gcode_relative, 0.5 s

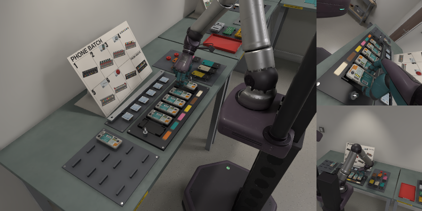R 401 -70 35, 2 0 -100, -1 100 0, 39, tips 16 19 124, 24 74 125, 7 74 125, -10 43 56, -22 42 51. Camera 5 819 737, 39 -64 -67, -85 -52 0

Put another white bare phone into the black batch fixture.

G91 G1 X-0.4 Y-0.9 Z-8.2 A0.1 B2.0 C-0.6 S24.4
